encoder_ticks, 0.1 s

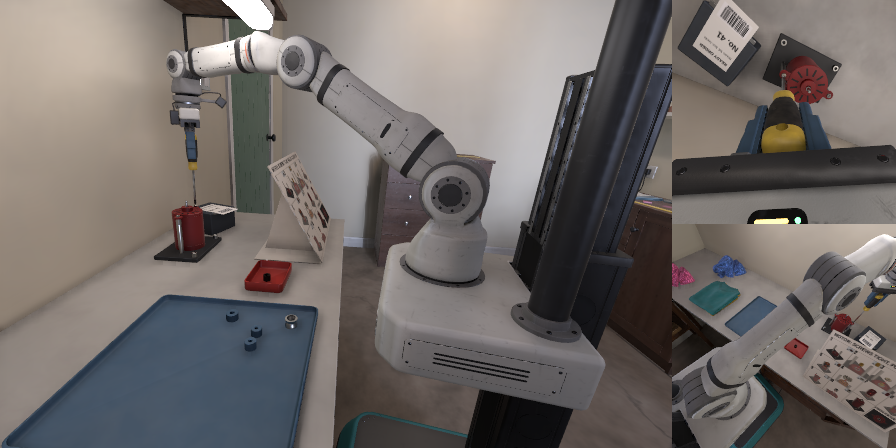R joints 14 52 43 1 84 125, 749 -175 1052, 1 1 -100, -64 76 0, 31. Torso joints 484. Base. Camera 156 613 1164, 19 -93 -31, -97 -22 6
2212,2638,2542,2056,3009,3474,31,484,0,0,2048

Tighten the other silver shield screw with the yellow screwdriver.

2212,2641,2535,2056,3015,3244,22,484,0,0,2048
